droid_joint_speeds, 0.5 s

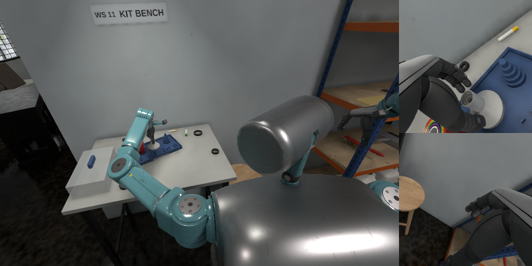R joints 134 89 -62 125 -81 103 -143, 415 -386 223, 0 0 -100, 100 0 0, 96, tips 15 -12 123, 21 106 124, 4 106 125. L joints 102 52 -63 67 57 -74 32, 724 455 68, 3 0 -100, -94 -34 -2, 53, tips 15 -13 125, 24 -80 125, 7 -81 126. Torso joints 107. Base. Camera -119 222 616, 84 -3 -53, -7 -100 -4

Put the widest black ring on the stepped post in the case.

[0.00, 0.00, 0.00, 0.00, 0.00, 0.00, 0.00, 0.00, 0.000, 0.000, 0.000, 0.000, 0.000, 0.000, 0.000, 0.000, 0.000, 0.23, -0.17, -0.05, -0.19, 0.09, -0.14, -0.19, 0.28, 0.000, 0.020, 0.000, 0.000, -0.020, 0.001, 0.000, -0.019, 0.000, 0.000, 0.000, 0.000, 0.000]
